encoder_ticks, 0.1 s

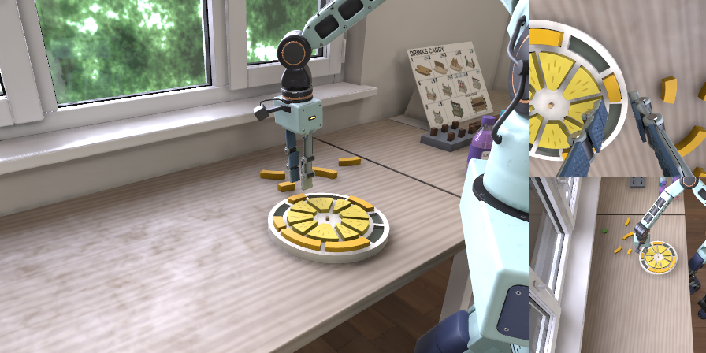R joints -103 -59 -127 104 -66 55 -43, 401 -320 77, -5 -7 -100, 79 -61 0, 34. Torso joints 357. Base. Camera 192 500 466, 31 -85 -42, -94 -34 0
874,1379,607,3236,1298,2673,1564,34,357,0,0,2048

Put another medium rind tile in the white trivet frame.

913,1373,618,3191,1322,2697,1507,34,357,0,0,2048
